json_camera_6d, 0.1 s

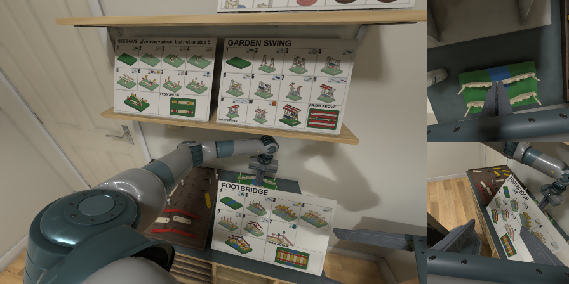R 271 253 336, -53 30 79, 66 -44 61, 113. L 239 221 819, 0 81 59, -97 -15 20, 3. Base. Head 42 36. Camera 747, 0 -81 -59
{"right": {"position": [0.271, 0.253, 0.336], "rotation": [-0.530, -0.847, -0.037, 0.662, -0.441, 0.606], "gripper": 0.113}, "left": {"position": [0.239, 0.221, 0.819], "rotation": [-0.248, 0.570, -0.784, -0.969, -0.147, 0.199], "gripper": 0.003}, "base": [0.000, 0.000, 0.000], "head": [0.732, 0.629]}

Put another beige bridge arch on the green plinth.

{"right": {"position": [0.272, 0.253, 0.336], "rotation": [-0.531, -0.847, -0.036, 0.662, -0.441, 0.606], "gripper": 0.113}, "left": {"position": [0.238, 0.223, 0.820], "rotation": [-0.248, 0.573, -0.781, -0.969, -0.147, 0.199], "gripper": 0.000}, "base": [0.000, 0.000, 0.000], "head": [0.731, 0.629]}
